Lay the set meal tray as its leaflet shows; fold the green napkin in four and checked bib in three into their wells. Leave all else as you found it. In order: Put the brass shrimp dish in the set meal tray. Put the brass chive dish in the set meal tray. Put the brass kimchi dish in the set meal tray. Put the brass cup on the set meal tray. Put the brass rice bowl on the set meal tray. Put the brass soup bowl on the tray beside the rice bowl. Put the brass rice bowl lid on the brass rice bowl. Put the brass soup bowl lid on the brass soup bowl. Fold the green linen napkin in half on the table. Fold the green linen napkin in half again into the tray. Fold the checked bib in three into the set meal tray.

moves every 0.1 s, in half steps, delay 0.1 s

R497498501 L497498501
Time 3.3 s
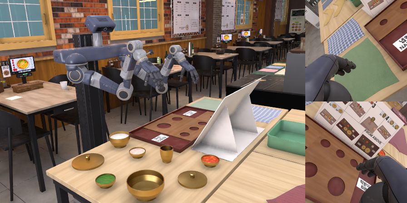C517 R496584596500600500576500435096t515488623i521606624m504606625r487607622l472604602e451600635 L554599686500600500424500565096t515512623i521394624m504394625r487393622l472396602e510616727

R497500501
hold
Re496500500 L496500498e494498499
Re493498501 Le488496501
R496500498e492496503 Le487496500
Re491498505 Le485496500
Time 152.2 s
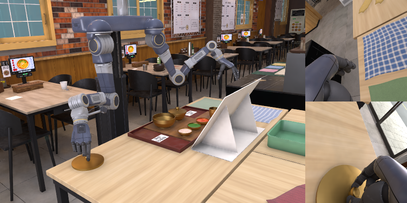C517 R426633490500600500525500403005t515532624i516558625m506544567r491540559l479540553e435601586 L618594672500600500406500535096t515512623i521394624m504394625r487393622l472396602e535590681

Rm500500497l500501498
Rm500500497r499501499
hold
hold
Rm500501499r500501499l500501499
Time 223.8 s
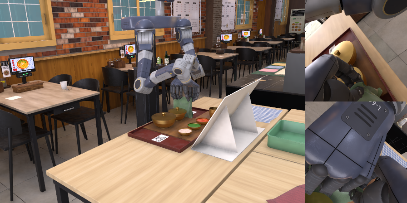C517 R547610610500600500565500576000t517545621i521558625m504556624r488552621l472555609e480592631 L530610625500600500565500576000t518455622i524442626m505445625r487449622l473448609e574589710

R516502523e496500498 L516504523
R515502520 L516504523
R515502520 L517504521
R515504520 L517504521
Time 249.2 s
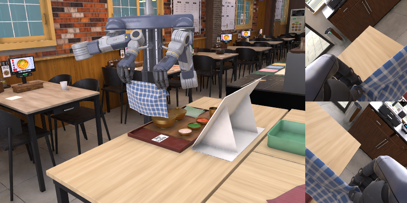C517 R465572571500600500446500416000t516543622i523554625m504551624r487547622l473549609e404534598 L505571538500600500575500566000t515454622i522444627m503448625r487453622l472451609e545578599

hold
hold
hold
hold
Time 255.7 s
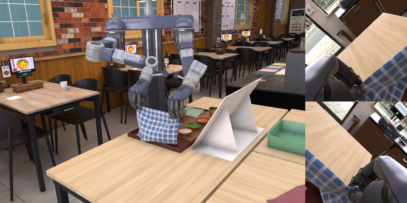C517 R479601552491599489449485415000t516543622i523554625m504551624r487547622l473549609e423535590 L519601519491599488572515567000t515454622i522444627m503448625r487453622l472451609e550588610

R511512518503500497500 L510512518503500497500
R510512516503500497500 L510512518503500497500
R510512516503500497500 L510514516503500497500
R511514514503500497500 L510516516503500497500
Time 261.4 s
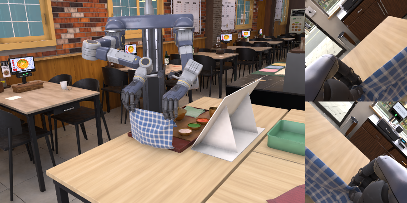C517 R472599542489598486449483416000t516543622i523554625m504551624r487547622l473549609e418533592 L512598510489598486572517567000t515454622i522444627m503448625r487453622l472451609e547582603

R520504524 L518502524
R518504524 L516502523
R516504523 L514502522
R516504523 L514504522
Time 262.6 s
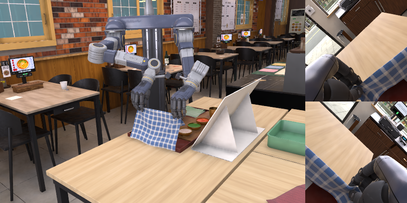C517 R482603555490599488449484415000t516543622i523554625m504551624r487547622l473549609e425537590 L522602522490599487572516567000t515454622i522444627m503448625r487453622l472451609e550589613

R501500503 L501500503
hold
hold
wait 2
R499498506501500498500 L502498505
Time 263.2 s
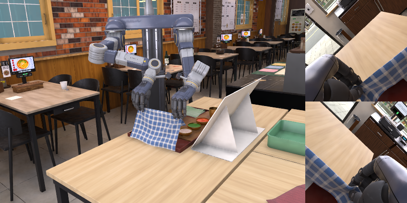C517 R482603555490599488449484415000t516543622i523554625m504551624r487547622l473549609e425537590 L522602522490599488572516567000t515454622i522444627m503448625r487453622l472451609e550589612

R504500511 L507498510
R507502514 L509500513
R510502518 L510502516501500498500
R511504518503500499500 L511502518
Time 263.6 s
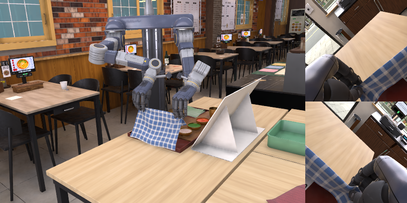C517 R483604557490599488449485415000t516543622i523554625m504551624r487547622l473549609e426538590 L524603524491599488572515567000t515454622i522444627m503448625r487453622l472451609e550590614

R513506519 L511504518503500499500
R511506518503500499500e512502499 L510506518503500497500
R510508518503500497500e510502498 L510508516
R510508516 L510510516503500499500
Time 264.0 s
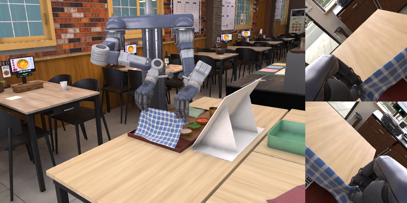C517 R486606561492599490449488415000t516543622i523554625m504551624r487547622l473549609e429539590 L526604528492599490573513568000t515454622i522444627m503448625r487453622l472451609e551591616

R510508516502500496500 L509512515503500497500
R508506512 L506508511
R505506509 L504506511
L504502506
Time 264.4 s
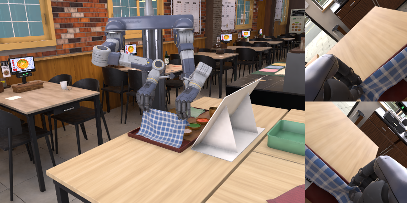C517 R488607563493599491449489415000t516543622i523554625m504551624r487547622l473549609e430541590 L528606530493599491573511568000t515454622i522444627m503448625r487453622l472451609e551593618

L501500503
hold
hold
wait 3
R498502504503500499500 L499502502503500499500
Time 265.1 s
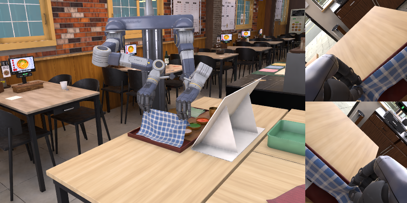C517 R488607563493599491449489415000t516543622i523554625m504551624r487547622l473549609e430541590 L528607530493599491573511568000t515454622i522444627m503448625r487453622l472451609e551593618

R497508501503500497500 L497506501503500497500
R496512500504500495500 L496512500504500495500
R494516499504500495500 L496514498504500495500
R495518497506500496500 L495516497504500495500
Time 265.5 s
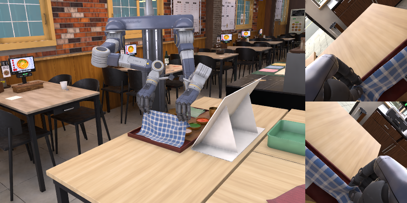C517 R488610563496600495449493414000t516543622i523554625m504551624r487547622l473549609e428542591 L528609530496600495573507568000t515454622i522444627m503448625r487453622l472451609e551592617

R493518497506500496500 L495518497506500496500
R492516494507500494500 L493518497507500494500
R490516493507500494500 L492518494505500494500
R490516493505500494500e485502504 L490516493504500495500
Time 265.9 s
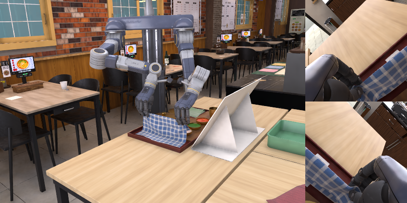C517 R486614561499600500448500414000t516543622i523554625m504551624r487547622l473549609e425545592 L527614529500600499573501568000t515454622i522444627m503448625r487453622l472451609e551591615

R488516492505500494500 L488516492504500495500
R488514492504500495500 L488516492505500494500
R488514492506500496500 L489514491507500494500
R489514491506500496500 L489514491506500496500
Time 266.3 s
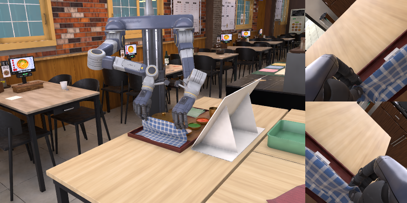C517 R484618559503600504449505414000t516543622i523554625m504551624r487547622l473549609e422545593 L525617527504600504573494568000t515454622i522444627m503448625r487453622l472451609e550589612

R486516492504500495500 L488516492504500495500
R488516492504500495500 L488514492504500495500
R489514491504500495500 L488514492503500497500
R489514491504500495500 L491516491503500497500
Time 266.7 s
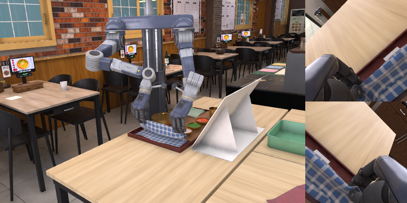C517 R482621557506599508449510415000t516543622i523554625m504551624r487547622l473549609e419547594 L522621525506599508573490568000t515454622i522444627m503448625r487453622l472451609e549587609

R488516492504500495500 L492518490504500495500
R490516493503500497500 L492516490504500495500
R491514491503500497500 L493516492503500497500
R491514491503500497500e497500501 L492516494502500496500
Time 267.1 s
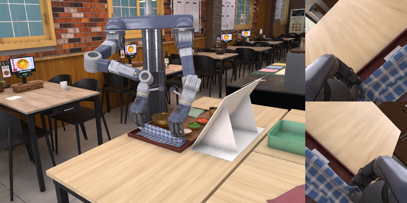C517 R480625555509599512449515415000t516543622i523554625m504551624r487547622l473549609e417549595 L521625522509599512572485568000t515454622i522444627m503448625r487453622l472451609e548585606

R492516494 L492518494
R494516495501500498500 L492516494501500498500
R493514497 L494514495
R495512497 L497510497
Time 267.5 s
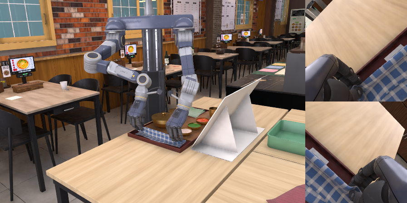C517 R479629553510599513449516415000t516543622i523554625m504551624r487547622l473549609e416550596 L519629521511599513572483567000t515454622i522444627m503448625r487453622l472451609e547584605

R496510498 L498508499500500500500
hold
R499500502502500501500
L499498502
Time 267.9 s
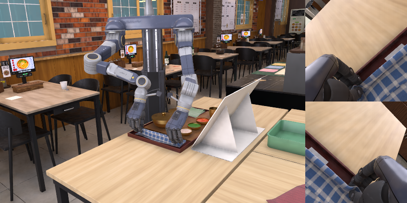C517 R478630552510599513449517415000t516543622i523554625m504551624r487547622l473549609e417551596 L519630520511599513572483567000t515454622i522444627m503448625r487453622l472451609e546584604

hold
R498496504
R500492504498500499500 L503492503
R502486505 L505484504499500502500
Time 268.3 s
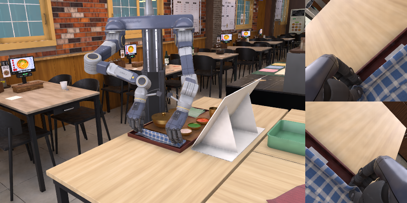C517 R478630553510599513449517415000t516543622i523554625m504551624r487547622l473549609e416550596 L519630520511599513572483567000t515454622i522444627m503448625r487453622l472451609e546584604

R505480509497500503500 L506478507497500503500
R507476510496500505500 L507474510497500503500
R510470511496500505500 L509472513497500503500
R510468511494500504500e508482493 L512470512494500504500
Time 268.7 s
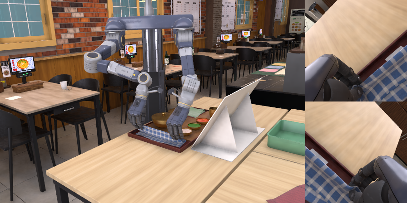C517 R480624554508599511449513415000t516543622i523554625m504551624r487547622l473549609e417549595 L520625522509599510572487568000t515454622i522444627m503448625r487453622l472451609e548585606

R511470514494500504500e510482492 L513470515493500506500
R512474517493500506500e514488493 L512472517493502506500
R514476517493500506500e519490493 L514474517493500506500
R516478518493500506500 L516474518493500506500
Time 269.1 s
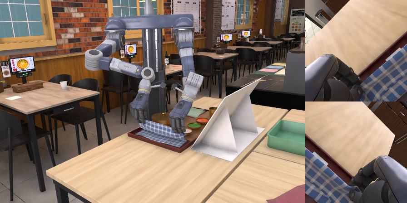C517 R482619557504600505449507414000t516543622i523554625m504551624r487547622l473549609e420545593 L523619525504600505573494568000t515454622i522444627m503448625r487453622l472451609e549587611

R517480521492500507500 L518478519493500506500
R518480524492500507500 L518478519492500507500
R518482524492500507500 L517482521492500507500
R517484521493500506500 L517484521493500506500
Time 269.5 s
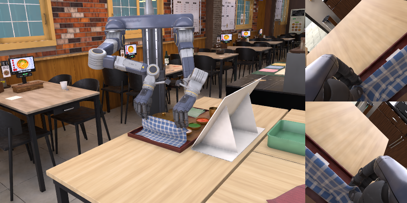C517 R486615561499600499448499414000t516543622i523554625m504551624r487547622l473549609e425544592 L526614528499600498573502568000t515454622i522444627m503448625r487453622l472451609e550590616

R512488517494500504500 L514488517494500504500
R508492512496500505500 L510492511497500503500
R503502508499500502500 L504500506
R499508502501500498500 L501508503503500499500
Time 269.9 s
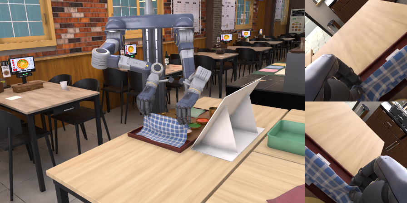C517 R488613563497600496449495414000t516543622i523554625m504551624r487547622l473549609e428544591 L529613531497600495573505568000t515454622i522444627m503448625r487453622l472451609e551592619

R498512499504500495500 L497512501503500497500
R496514500506500496500 L496514500504502495500
R493516497504500495500e490502502 L494514495507502494500
R490516493504500495500 L491512491507500494500
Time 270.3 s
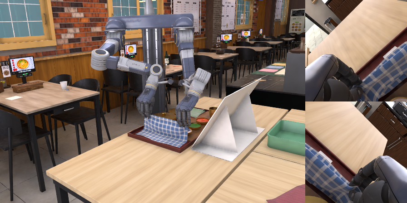C517 R488617563499600500449500414000t516543622i523554625m504551624r487547622l473549609e427545592 L528616530500600500573500568000t515454622i522444627m503448625r487453622l472451609e551591617

R489514491507500494500 L489512491504498495500
R489512491507500494500 L489514491504500495500
R489512491504500495500 L489512491504500495500
R488514492504500495500 L488512492505500494500
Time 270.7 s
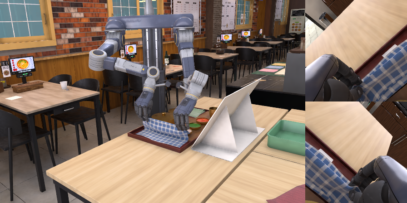C517 R486620560503600504449505414000t516543622i523554625m504551624r487547622l473549609e423547593 L526619528503600504573495568000t515454622i522444627m503448625r487453622l472451609e550590614

R486514492507500494500 L488514492507500494500
R488514492507500494500 L489512491506500496500
R490514493504500495500 L491512491504500495500
R490514493503500497500 L492512494504500495500
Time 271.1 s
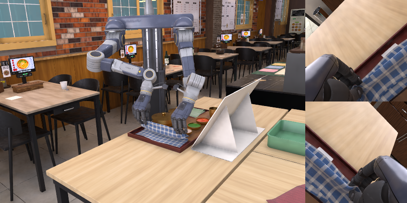C517 R484623558507599509449511415000t516543622i523554625m504551624r487547622l473549609e420548594 L524623526507599509573489568000t515454622i522444627m503448625r487453622l472451609e549587610

R491512491503500497500 L492514494503500497500
R491512491504500495500 L490516493503500497500
R490514493 L491516491503500497500
R490516493503500497500e495502502 L491516491502500496500
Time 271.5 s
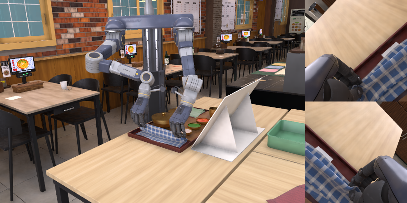C517 R482626556509599512449515415000t516543622i523554625m504551624r487547622l473549609e418550595 L522626524509599512572485567000t515454622i522444627m503448625r487453622l472451609e548585608

R492516494 L492514494501500498500
R491512496 L493512497501500498500
R494510499501500498500 L495510497
R496508498 L496508498
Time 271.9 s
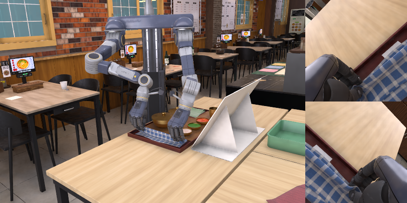C517 R480630555511598514450517415000t516543622i523554625m504551624r487547622l473549609e418551596 L521630522511599513572483567000t515454622i522444627m503448625r487453622l472451609e547584606

L500504500500500500500
R499500502 L500498500
hold
hold
R496500498 L498502499
